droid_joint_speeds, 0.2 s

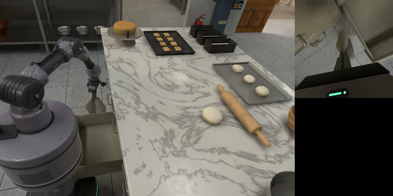R joints 29 79 71 9 30 60, 533 -248 548, 14 6 -99, -92 37 -11, 3. Torso joints 28. Camera -628 -283 1533, 72 -24 -65, -25 -97 9

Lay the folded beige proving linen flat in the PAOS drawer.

[0.05, 0.28, -0.05, 0.59, -0.34, -0.24, 1.00, 0.000]
